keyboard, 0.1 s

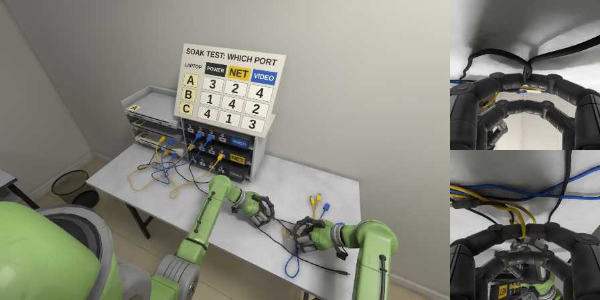R 253 685 327, -50 76 41, -64 0 -77, 0, tips 18 -8 131, 18 7 131, -18 5 131, -18 -5 131. L 181 712 412, 78 62 -9, 11 0 99, 0, tips 19 8 131, 18 -8 132, -18 -5 132, -18 6 132. Base. Head 25 41. Camera 1540, 0 66 75, 100 0 0

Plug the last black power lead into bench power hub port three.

L> a1 w1 x1
